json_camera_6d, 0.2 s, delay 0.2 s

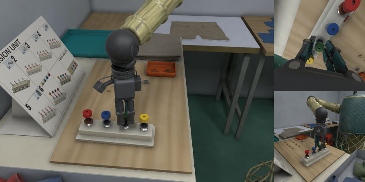R -38 72 798, 0 81 58, -16 -57 80, 36. Base. Camera 1426, 0 -81 -58
{"arm": {"position": [-0.038, 0.072, 0.798], "rotation": [-0.986, 0.097, -0.133, -0.165, -0.574, 0.802], "gripper": 0.036}, "base": [0.000, 0.000, 0.000]}

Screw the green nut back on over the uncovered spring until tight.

{"arm": {"position": [-0.038, 0.072, 0.798], "rotation": [-0.987, 0.096, -0.132, -0.163, -0.574, 0.803], "gripper": 0.018}, "base": [0.000, 0.000, 0.000]}
